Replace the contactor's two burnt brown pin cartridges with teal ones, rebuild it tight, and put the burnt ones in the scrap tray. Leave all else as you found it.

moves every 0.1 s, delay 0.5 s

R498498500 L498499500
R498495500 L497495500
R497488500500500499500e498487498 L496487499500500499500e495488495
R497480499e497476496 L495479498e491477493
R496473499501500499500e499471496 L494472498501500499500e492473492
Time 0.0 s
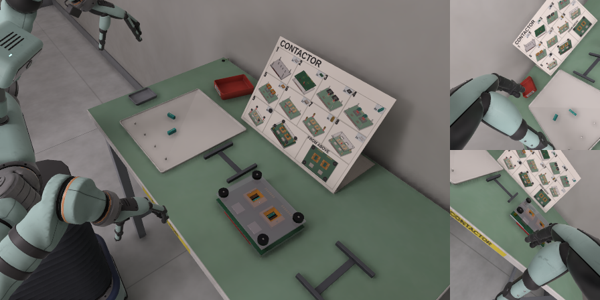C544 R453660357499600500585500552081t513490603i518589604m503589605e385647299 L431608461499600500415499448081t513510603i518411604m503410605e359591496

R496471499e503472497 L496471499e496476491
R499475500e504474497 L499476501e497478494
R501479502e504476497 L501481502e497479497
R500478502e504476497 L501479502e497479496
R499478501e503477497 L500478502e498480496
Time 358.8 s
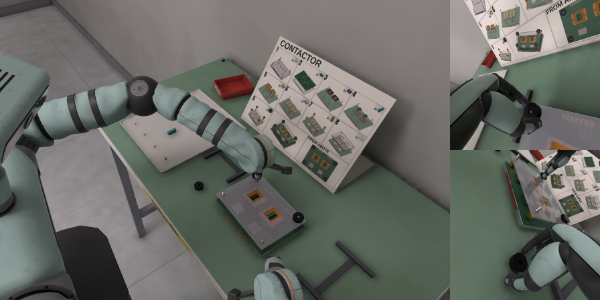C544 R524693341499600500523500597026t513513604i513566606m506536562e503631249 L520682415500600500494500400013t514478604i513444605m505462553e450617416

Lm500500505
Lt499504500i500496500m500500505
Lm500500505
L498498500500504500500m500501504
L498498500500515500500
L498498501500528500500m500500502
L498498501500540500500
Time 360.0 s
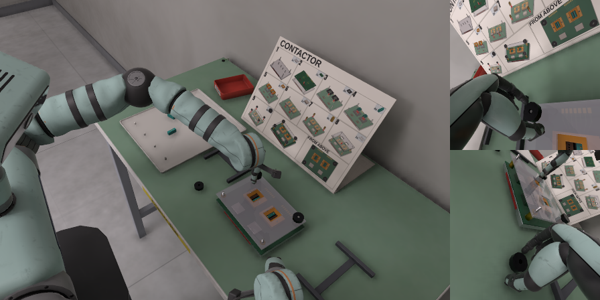C544 R524693341499600500523500597026t513513604i513566606m506536562e503631249 L520682415499600501464500407024t513486605i513436605m505464562e447616423

L498498501499551500500
L499498501498550500500
L499499501499550500500
L499499502499550500500
L499499501499550500500
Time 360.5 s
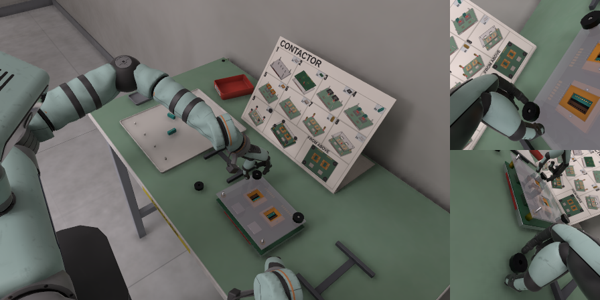C544 R524693341499600500523500597026t513513604i513566606m506536562e502631249 L520682414499600502403499476024t513486605i513436605m505463562e434619443

L499499499499546499500
L499499499499536500500
L498499499500523500500
L497498499500510500500
hold
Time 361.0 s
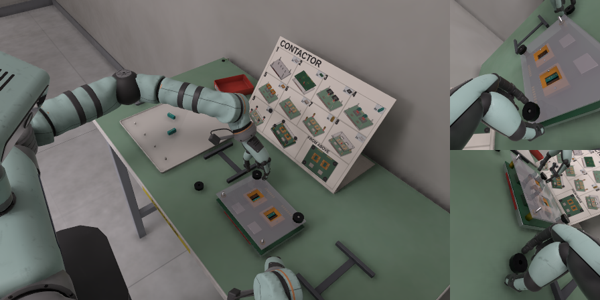C544 R524693341499600500523500597026t513513604i513566606m506536562e502631249 L520682415500600502431498573024t513486605i513436605m505463562e433635444

hold
hold
Lt500495500i500504500
Li500505500
Lt500495500i500505500
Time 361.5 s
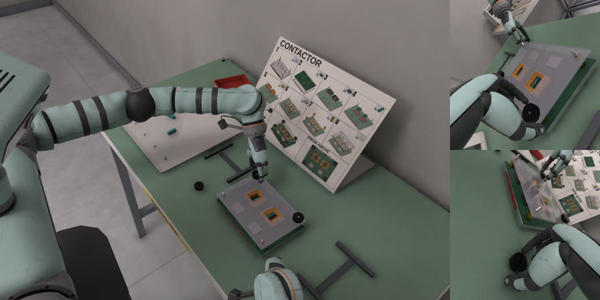C544 R524693341499600500523500597026t513513604i513566606m506536562e502631249 L520682414501600500463500593024t513486605i513436605m505463562e440637435

Lt500495500i500505500
Lt500495500i500505500
Lt500495500i500503500
Lt500499500i500502500
Lt500495499i501506499m500500499
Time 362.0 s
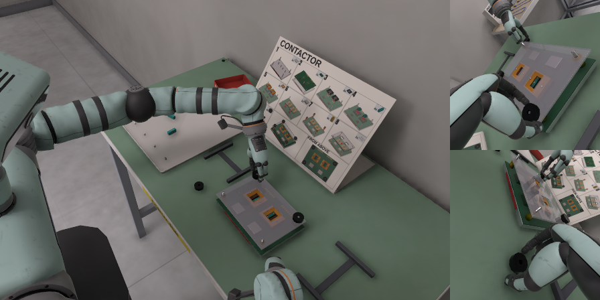C544 R524693341499600500523500597026t513513604i513566606m506536562e502631249 L520682414501600501463500593019t513482605i513439605m505463562e440637435

Lt500491497i501511497m500500497
Lt501488496i502513496
L498499500500496500500m500500497
L498498500500485500500t501487497i502513497m500500497
L498498501500473500500t500486496i501514496e482495523
L498498501500460499500t501487497i501512497m500500497
L498498501500452499500t501487497i501514496
L499498501500450499500m500500498
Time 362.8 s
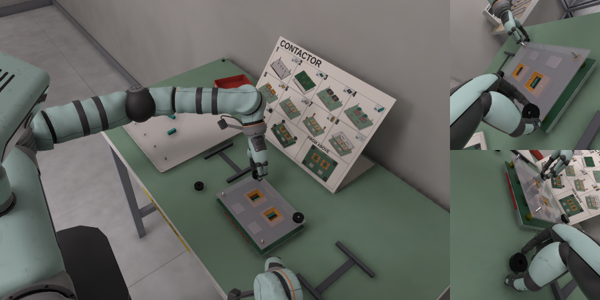C544 R524693341499600500523500597026t513513604i513566606m506536562e503631249 L520682414501600501463500593012t513478604i513443605m505463560e440637435

L499498501499450499500m500500498
L498498501499449499500m500500498
L498498502500449500500
L498498502500449500500
L498498502500449499500m500499499
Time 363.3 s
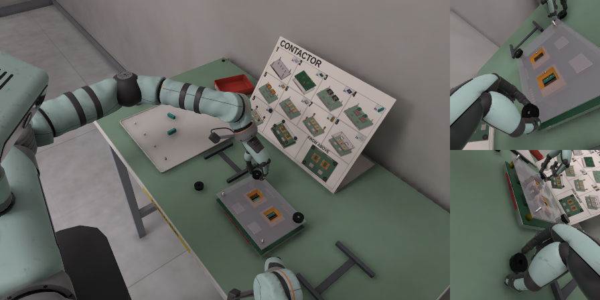C544 R524693341499600500523500597026t513513604i513566606m506536562e502631249 L520682414500600502412499548011t513476604i513443605m505463556e430628448

L498498502501449499500
L498498502501449500500e527492457
L497498502501449500500e527496453
L497498501502454500500
L497498501501465501500
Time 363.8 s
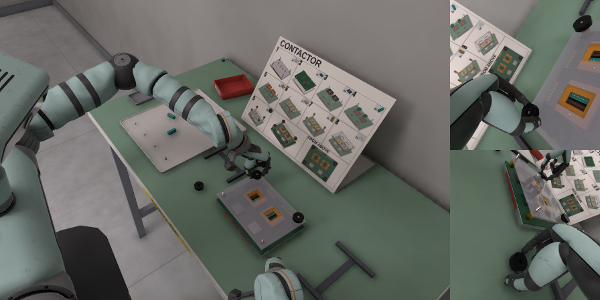C544 R524693341499600500523500597026t513513604i513566606m506536562e503631249 L520682414499600500407499465011t514476604i513443605m505463553e434617442

L496498501501477501500t497488496
L496498500501489500500
hold
hold
L497498500500500500500
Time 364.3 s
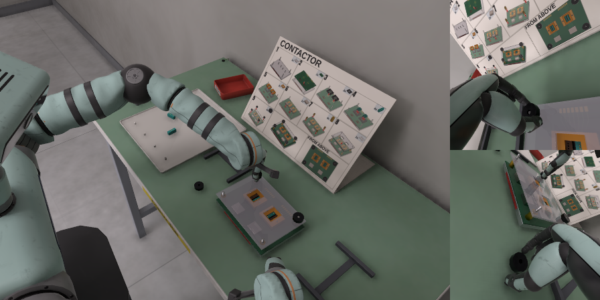C544 R524693341499600500523500597026t513513604i513566606m506536562e503631249 L520682415500600500473500404011t516477604i513443605m505462553e447614421

hold
hold
hold
Lt497488497
Lt499494499i501506499
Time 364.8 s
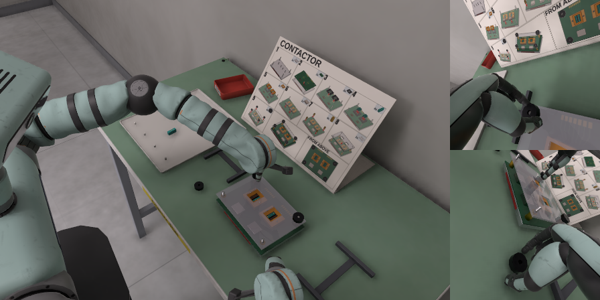C544 R524693341499600500523500597026t513513604i513566606m506536562e503631249 L520682415500600500494500400012t515477604i513444605m505462553e450616415

Lt500501500i500499500
hold
Lt500502500i500499500
Lt499502500i500498500
Lt499503500i500497500
Lt498507500i499493500m500501504
Lt498506500i499495500m500502506
Lt498504500m500501507
Lm500500505
Lm500499504
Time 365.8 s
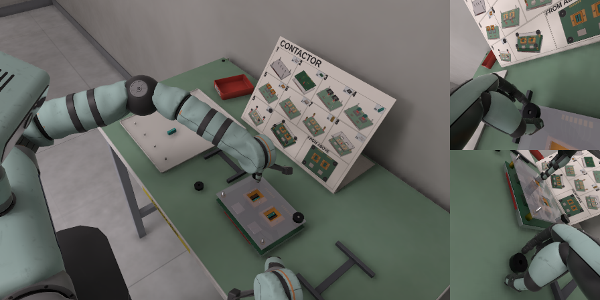C544 R524693341499600500523500597026t513513604i513566606m506536562e503631249 L520682415500600500494500400017t515480605i513440606m505462553e450616415

hold
L498498500500507500500
L497498501500519500500
L497498501500532500500
L497499501500542500500
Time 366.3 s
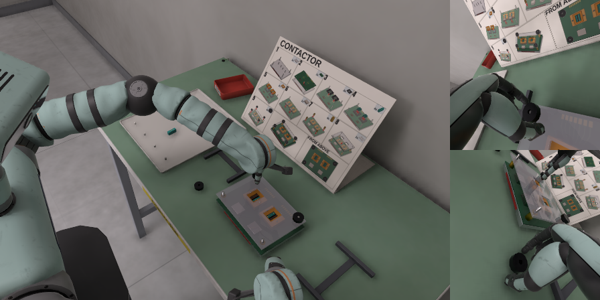C544 R524693341499600500523500597026t513513604i513566606m506536562e503631249 L520682415500600500494500400024t513486605i512435606m505464560e450616415

L498499501500548500500
L498499501499550500500
L498499500499551500500e475512536
L498499501500551500500
L498499501500550500500
